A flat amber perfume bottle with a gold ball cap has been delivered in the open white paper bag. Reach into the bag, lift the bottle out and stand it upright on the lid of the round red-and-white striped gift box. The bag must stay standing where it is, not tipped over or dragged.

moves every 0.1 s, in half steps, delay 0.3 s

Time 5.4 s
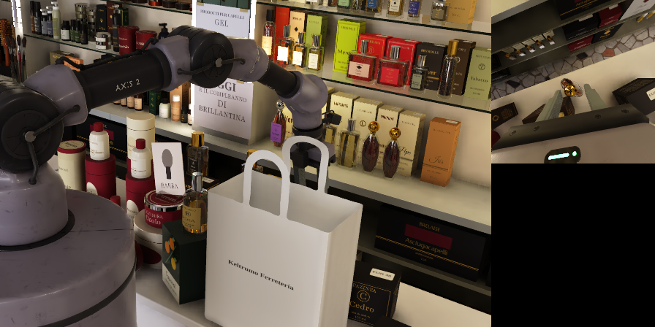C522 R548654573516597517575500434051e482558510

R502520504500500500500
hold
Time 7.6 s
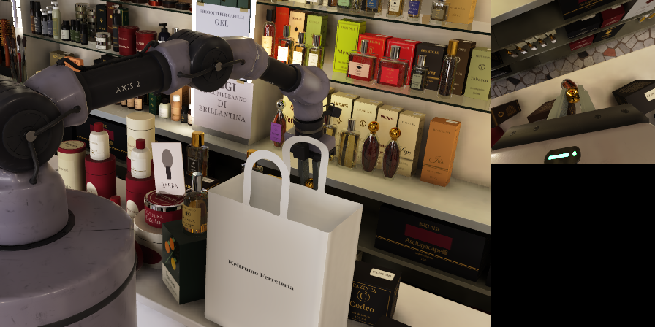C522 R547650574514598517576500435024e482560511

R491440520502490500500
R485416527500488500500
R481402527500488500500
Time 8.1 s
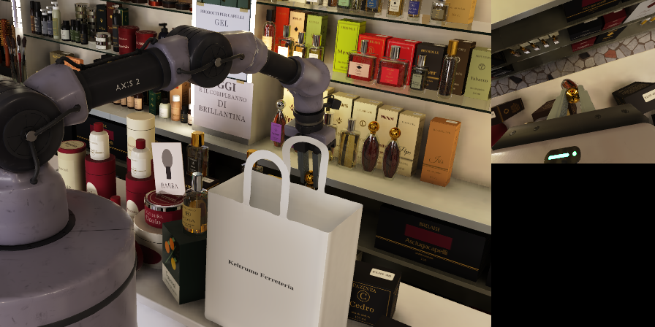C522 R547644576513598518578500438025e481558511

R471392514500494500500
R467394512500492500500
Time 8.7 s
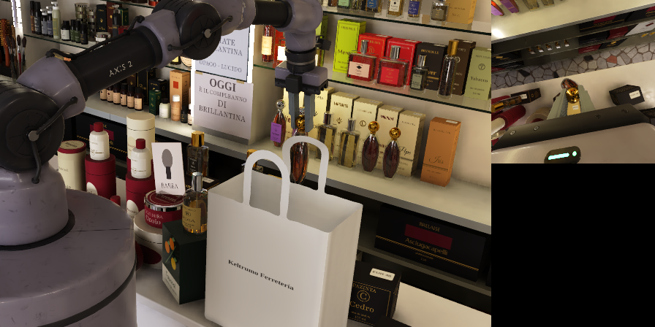C522 R539611583512598519585500447025e475545512

R412432508502476500500
R402444503500472502500
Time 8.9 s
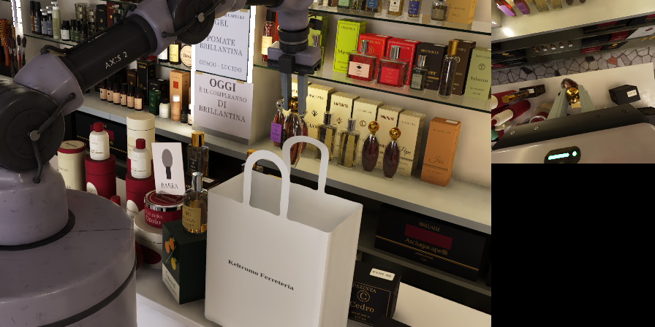C522 R533600584511598519587500450025e472538511

R396458503500468502500
R394472503500466500500
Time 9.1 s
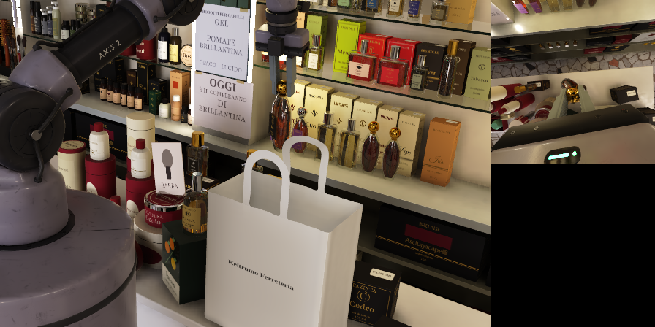C522 R525592585510597520590500457024e467530510

R390482500498466500500
R388490498498466502500
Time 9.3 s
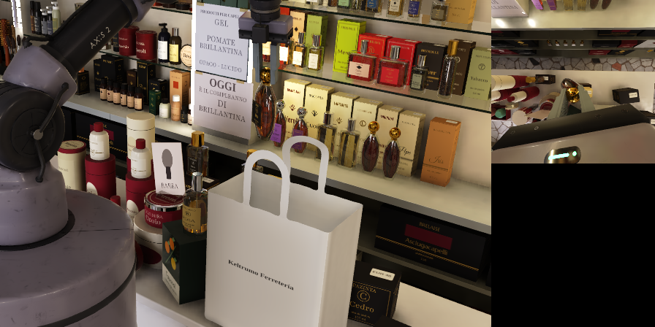C522 R514586586508597521594500467024e461521508

R388494500500466504500
R390494500500466502500
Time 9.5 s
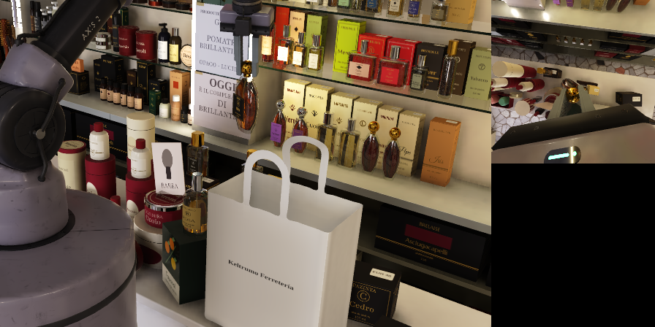C522 R503583587505597522598499479024e455514505

R390494498498466500500
R388496498498466502500
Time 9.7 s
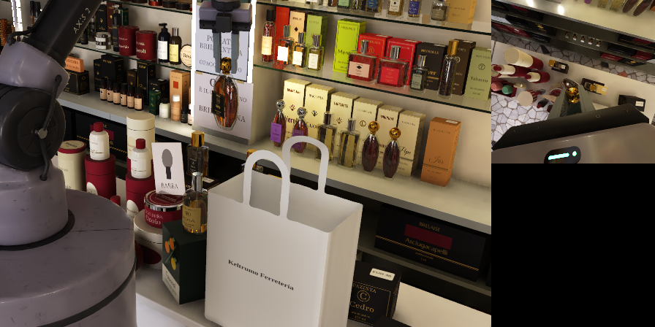C522 R490583587502597522600499492024e449510503

R388496500500464502500
R390498500500464502500
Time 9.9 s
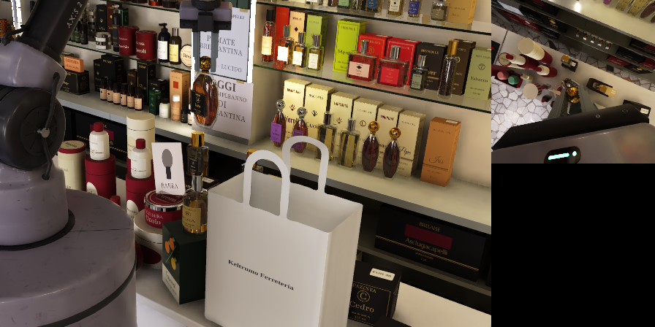C522 R475583588499597523600499508024e441505500

R390502498500466502500
R392508497500468502500
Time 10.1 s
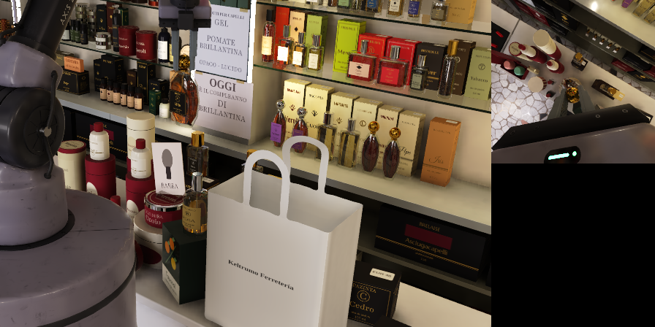C522 R466583588496598522598500518024e439503500

R394520497498468502500
R398530499498468502500
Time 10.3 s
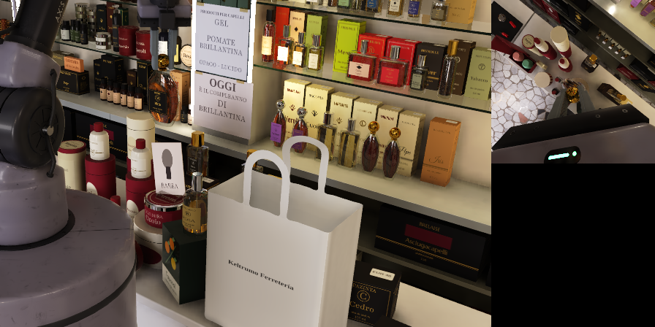C522 R451583588493597521594500535024e432501498

R404542499500470500500
R410554499500474500500
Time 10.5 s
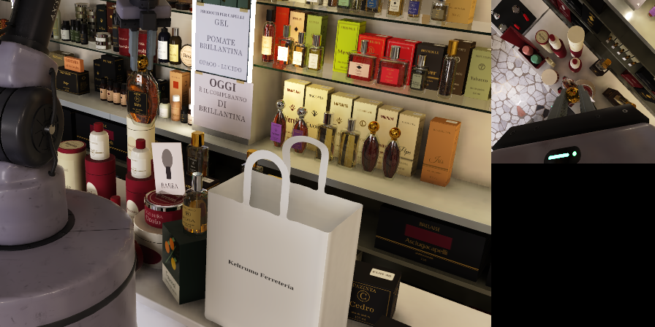C522 R442584588491597521590499543024e430501498

R418566496498478502500
R428576498498480502500
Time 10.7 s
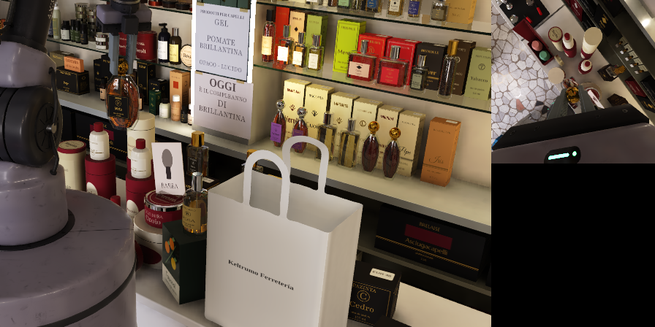C522 R428589589488598519583500556024e425501500

R440584499500484500500
R448590497500488500500
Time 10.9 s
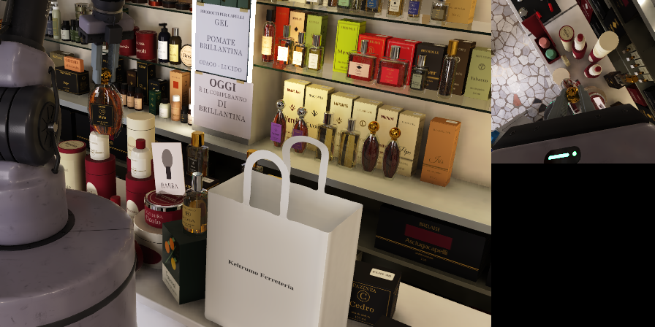C522 R421594589487597518578499562024e423502501

R456594496498490502500
R462594498498492502500
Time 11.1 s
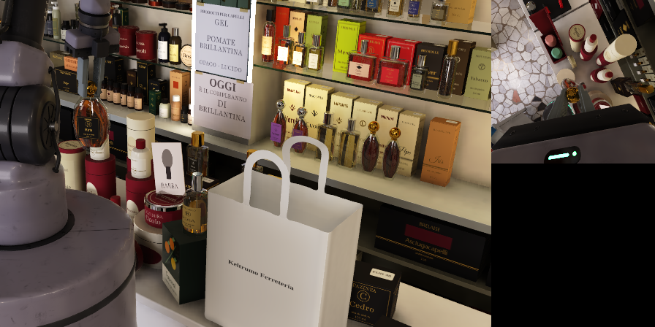C522 R412603589485597516573500568025e421504504

R468588498500494500500
R472576497500496500500
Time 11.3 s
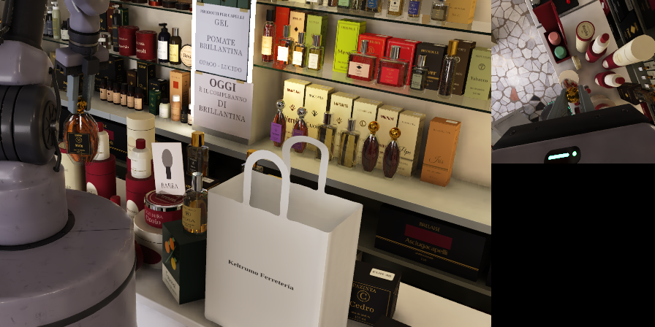C522 R406613589485598516570499572025e418507509

R480556497500496500500
R488536499
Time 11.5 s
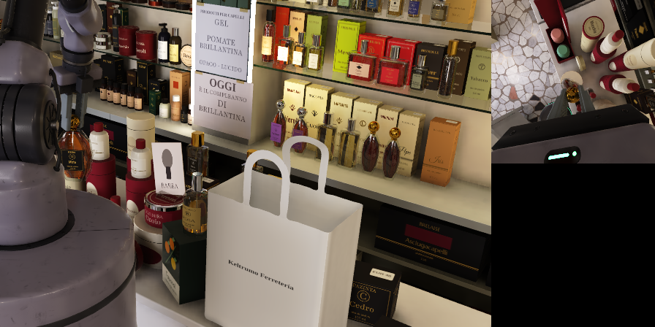C522 R402624589483598515567500574025e416512513

R494516498
hold
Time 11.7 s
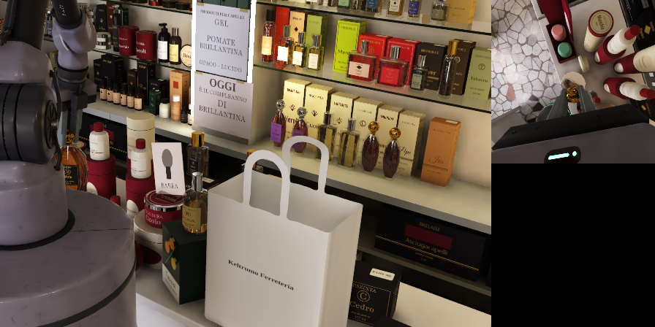C522 R399633589483598515566500575024e415516517

hold
hold
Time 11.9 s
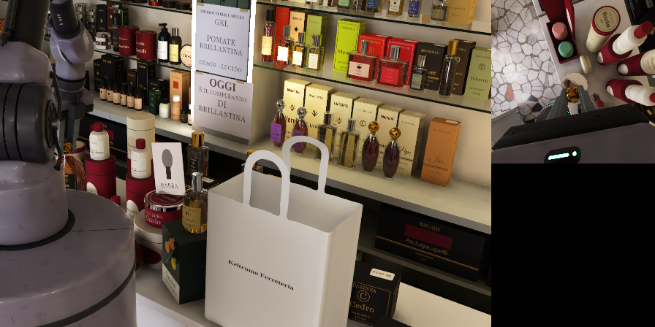C522 R397638589483597515565499576024e414518519

hold
R500512500
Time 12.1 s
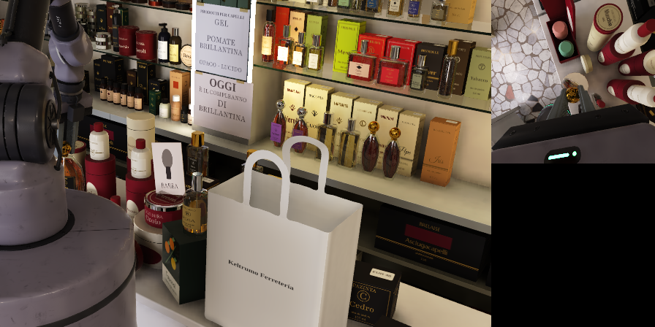C522 R397639589483598515565500576024e413519519

R502528498
R502528498
R502518498
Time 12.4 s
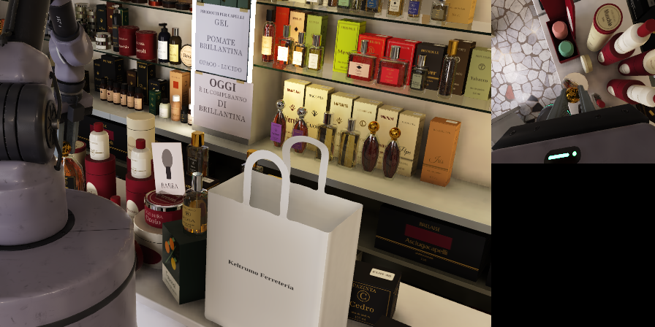C522 R397639589483597515565500576024e413519519

R500512498
R500510498
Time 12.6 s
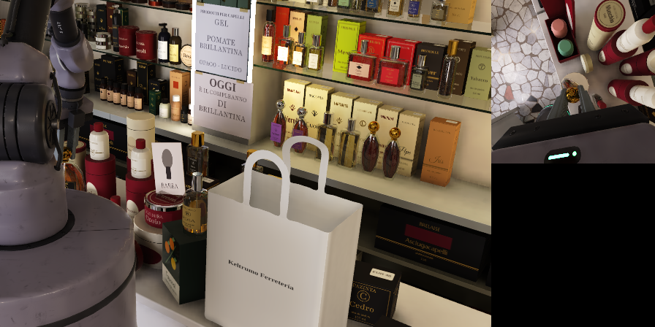C522 R397643589483597515565500576024e413521521

hold
hold
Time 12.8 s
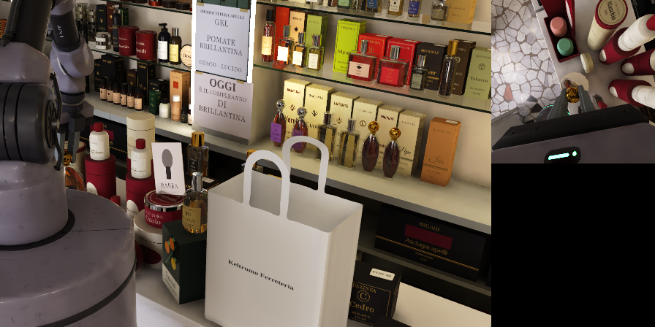C522 R397645589483598515565500576024e413522522

R500504500498500502540
R500504500498500502540
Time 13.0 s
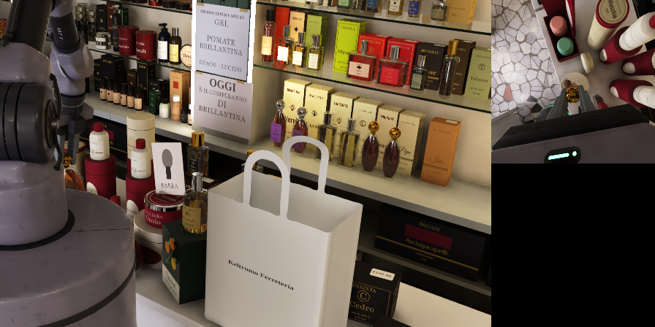C522 R397646589484598515565500576024e413523523

R500504498500500500540
R500504498500500500537
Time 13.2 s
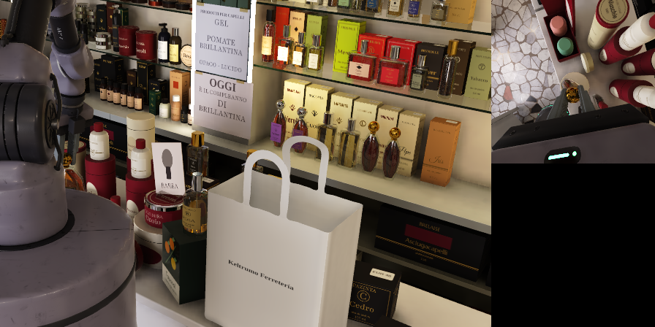C522 R397646589483597515565500576024e413523523

R500500500
hold
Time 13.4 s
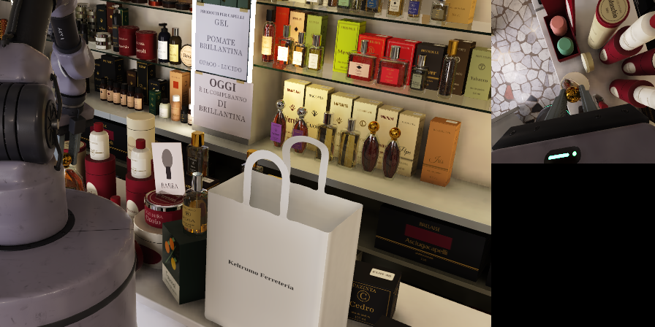C522 R397646589483598514565500576040e413523523

R502486500
R506460496
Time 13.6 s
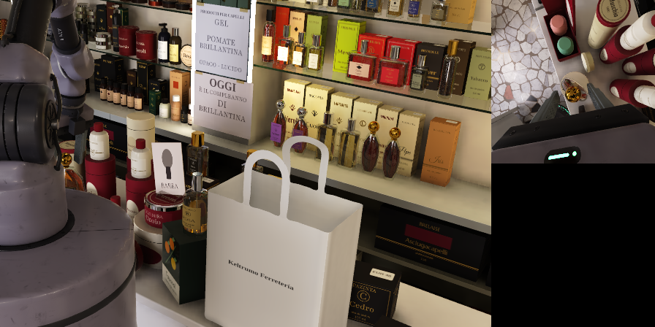C522 R397647589483598514565500576066e413523523

R508434492502500502500
R509414490504500506500
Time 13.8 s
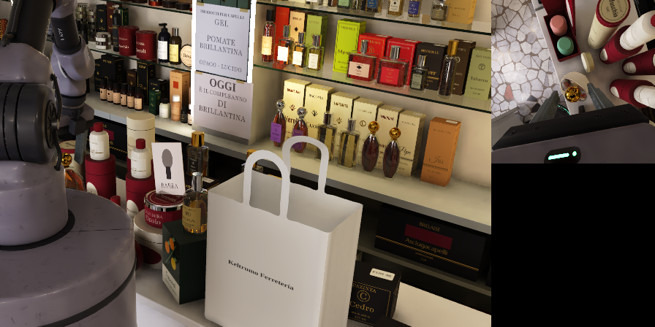C522 R397646589483598514565500576066e413524523

R508408492508500510500
R506416496513500515500
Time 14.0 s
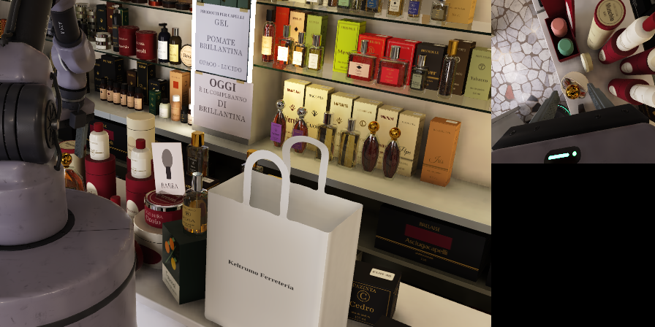C522 R398641588483597515565500576066e414521521

R502428500515498519500
R498434502515498521500
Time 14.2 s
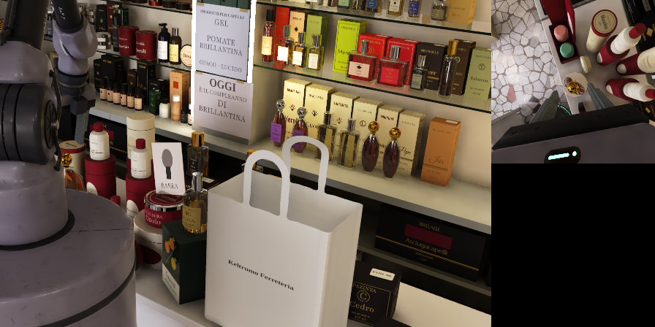C522 R399630587480596518565500576066e415515516

R498438502515500521500
R498440502515500519500
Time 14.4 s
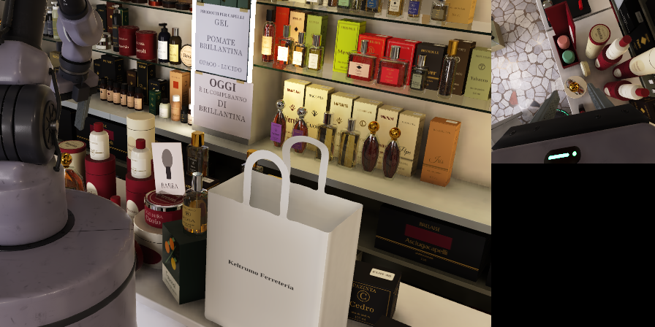C522 R399622587474594523565499576066e417509510

R498448502513500517500
R500460500511500513500
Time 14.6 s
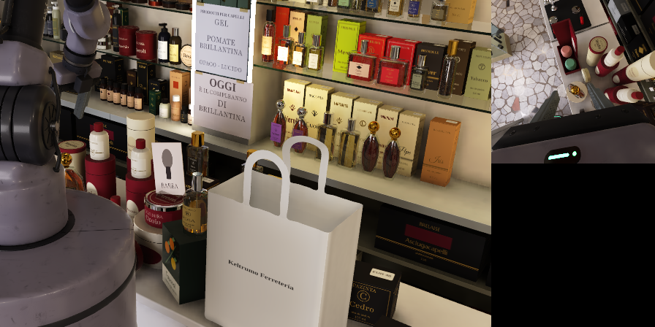C522 R399614587467590529565499576066e420505505

R500476500506500510500
hold
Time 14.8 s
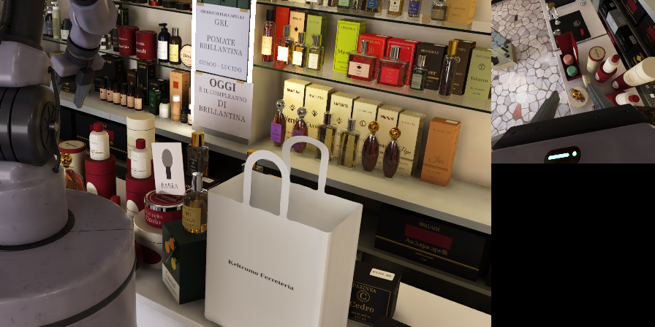C522 R399608587461586534565499576066e421502501

hold
hold
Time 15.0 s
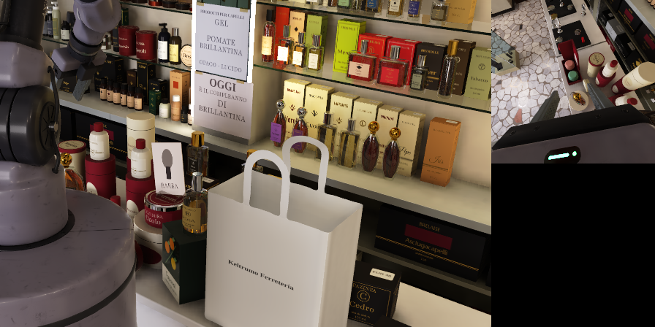C522 R399604587457582538565499576066e423500498

R500500500
hold
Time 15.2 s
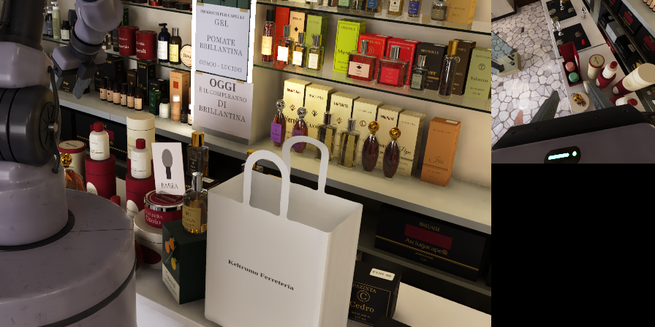C522 R399604587457582538565499576066e423500498

hold
hold
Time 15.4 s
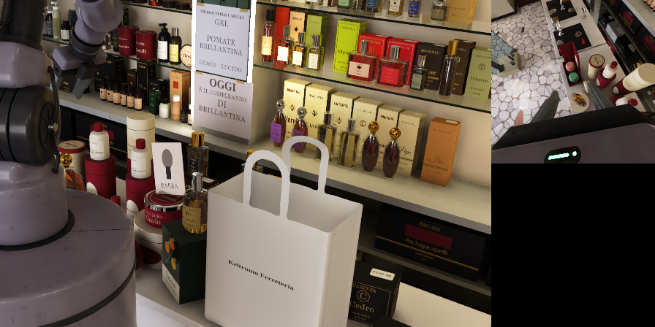C522 R399604587457582538565500576066e423500498

hold
hold
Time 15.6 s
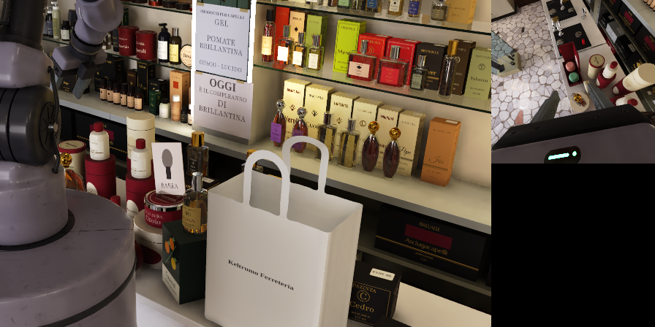C522 R399604587457582538565500576066e423500498

hold
hold
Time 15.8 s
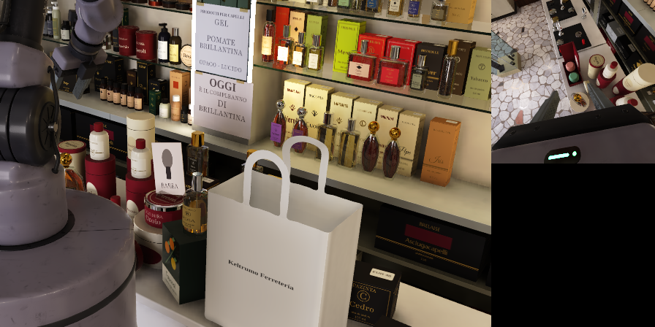C522 R399604587457582538565500576066e423500498

hold
hold
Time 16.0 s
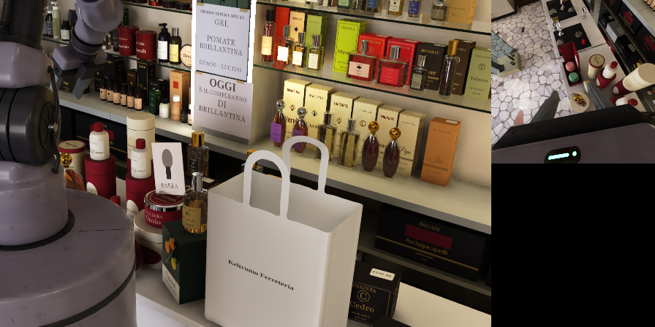C522 R399604587457582538565500576066e423500498

done
